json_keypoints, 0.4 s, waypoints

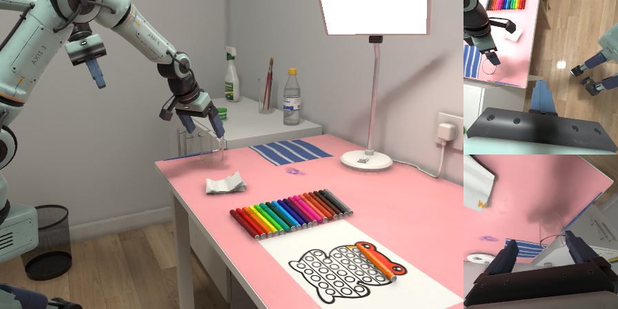R 432 -405 124, 49 -11 -87, 21 98 -1, 94. L 319 -152 266, -10 -44 -89, -66 70 -27, 0. Camera -572 -891 425, 88 36 -32, 37 -93 -3
{"right": {"points": [373.0, -392.3, 228.1, 419.8, -461.1, 124.6, 443.5, -349.6, 124.0]}, "left": {"points": [331.0, -99.4, 373.3, 312.4, -145.4, 263.6, 325.7, -159.4, 269.1]}}

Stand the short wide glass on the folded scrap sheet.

{"right": {"points": [409.3, -353.3, 227.4, 447.7, -428.4, 124.8, 487.8, -321.7, 125.1]}, "left": {"points": [314.3, -56.1, 424.5, 301.9, -66.4, 305.1, 307.4, -85.4, 307.9]}}
